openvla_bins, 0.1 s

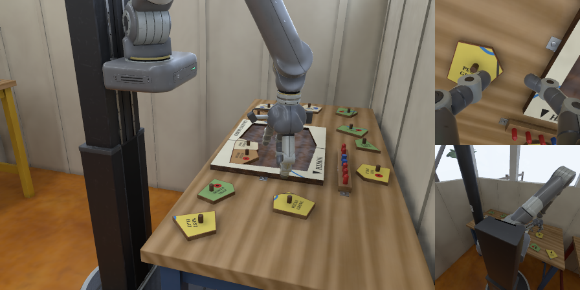R 177 52 961, -1 92 40, -1 -40 92, 45, tips 0 -35 176, 30 125 157, 0 33 178, -30 124 157. Base. Camera 517, 1 -92 -39

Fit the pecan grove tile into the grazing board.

131 137 117 128 120 125 79 128 128 128 128 128 128 128 128 128 128 128 128 128 128 128
